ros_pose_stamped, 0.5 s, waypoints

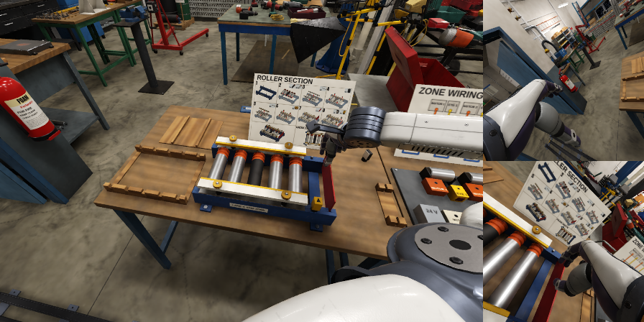R 408 -480 192, 0 0 -100, 79 -62 0, 33, tips 15 23 124, 24 72 126, 6 71 125, -10 40 66, -21 39 59. L 441 396 485, 42 0 -91, -91 0 -42, 96, tips 15 12 123, 21 -106 124, 4 -106 125, -13 -107 122, -28 -104 102. Base. Camera 121 -36 653, 61 -31 -72, -45 -89 0
right_pose: {position: {x: 0.4078, y: -0.4799, z: 0.1917}, orientation: {x: -0.900, y: -0.437, z: -0.003, w: 0.001}}
right_gripper: {position: 0.0331}
right_thumb: {thumb_x: 0.0151, thumb_y: 0.0229, thumb_z: 0.1244}
right_index: {index_x: 0.0237, index_y: 0.0715, index_z: 0.1256}
right_middle: {middle_x: 0.0060, middle_y: 0.0706, middle_z: 0.1252}
right_ring: {ring_x: -0.0100, ring_y: 0.0403, ring_z: 0.0656}
right_little: {little_x: -0.0209, little_y: 0.0394, little_z: 0.0591}
left_pose: {position: {x: 0.4407, y: 0.3956, z: 0.4845}, orientation: {x: -0.690, y: 0.691, z: -0.154, w: 0.153}}
left_gripper: {position: 0.0960}
left_thumb: {thumb_x: 0.0150, thumb_y: 0.0120, thumb_z: 0.1231}
left_index: {index_x: 0.0211, index_y: -0.1057, index_z: 0.1242}
left_middle: {middle_x: 0.0040, middle_y: -0.1062, middle_z: 0.1253}
left_ring: {ring_x: -0.0126, ring_y: -0.1069, ring_z: 0.1215}
left_little: {little_x: -0.0282, little_y: -0.1044, little_z: 0.1022}
base: {forward: 0.0000, left: 0.0000, turn_left: 0.000}

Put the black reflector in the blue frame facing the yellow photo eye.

right_pose: {position: {x: 0.4247, y: -0.6231, z: 0.1791}, orientation: {x: -0.986, y: -0.165, z: 0.000, w: 0.001}}
right_gripper: {position: 0.0320}
right_thumb: {thumb_x: 0.0153, thumb_y: 0.0237, thumb_z: 0.1248}
right_index: {index_x: 0.0237, index_y: 0.0704, index_z: 0.1252}
right_middle: {middle_x: 0.0060, middle_y: 0.0700, middle_z: 0.1248}
right_little: {little_x: -0.0214, little_y: 0.0395, little_z: 0.0594}
left_pose: {position: {x: 0.4409, y: 0.3954, z: 0.4845}, orientation: {x: -0.690, y: 0.691, z: -0.153, w: 0.153}}
